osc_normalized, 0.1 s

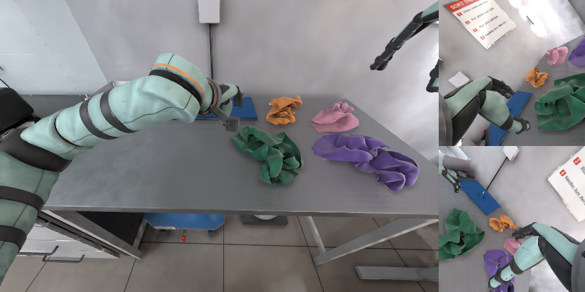R 486 -281 277, 0 0 -100, 100 0 0, 81, tips 13 -10 103, 18 89 104, 3 89 105. L 566 -25 152, 36 -24 -90, -82 39 -43, 58, tips 13 -5 105, 18 -74 105, 4 -76 105. Base. Head 2 27. Camera 232 1 353, 73 2 -69, 3 -100 -1

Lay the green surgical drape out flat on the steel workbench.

[0.000, 0.000, 0.000, 0.000, 0.000, 0.000, -1.00, 0.000, 0.000, 0.000, 0.000, 0.000, 0.000, 0.000, 0.000, 0.000, 0.003, -0.074, -0.057, -0.013, -0.061, -0.070, -0.26, 0.000, -0.018, 0.001, 0.000, 0.016, -0.001, 0.000, 0.007, 0.000, 0.000, 0.000, 0.000, 0.000, 0.000]
